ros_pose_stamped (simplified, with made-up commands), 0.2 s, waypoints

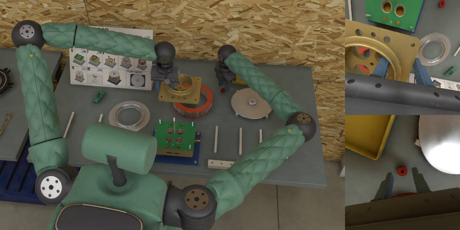R 884 -248 38, 0 0 -100, -72 -69 0, 42. L 616 -18 240, 0 2 -100, -11 99 2, 49. Base. Camera -575 -334 1512, 63 15 -76, 21 -98 -2
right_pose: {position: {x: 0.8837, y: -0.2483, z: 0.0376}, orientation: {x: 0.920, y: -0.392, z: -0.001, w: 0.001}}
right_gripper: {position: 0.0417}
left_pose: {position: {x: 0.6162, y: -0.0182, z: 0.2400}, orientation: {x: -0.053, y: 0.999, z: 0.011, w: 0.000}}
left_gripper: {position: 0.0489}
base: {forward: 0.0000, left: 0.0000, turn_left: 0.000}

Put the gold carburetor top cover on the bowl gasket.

right_pose: {position: {x: 0.8841, y: -0.2485, z: 0.0371}, orientation: {x: 0.922, y: -0.388, z: -0.001, w: 0.000}}
left_pose: {position: {x: 0.5042, y: -0.0287, z: 0.2475}, orientation: {x: -0.043, y: 0.999, z: 0.002, w: -0.002}}
left_gripper: {position: 0.0391}
